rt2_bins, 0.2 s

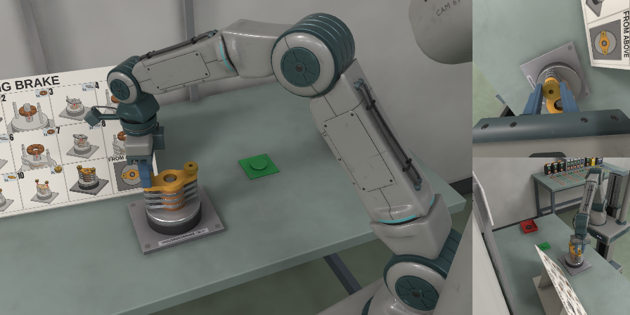R 548 274 990, 0 0 -100, 88 -48 0, 28. Camera -237 526 1657, 68 -40 -61, -52 -86 -1

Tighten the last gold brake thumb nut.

0 128 128 127 128 128 85 153
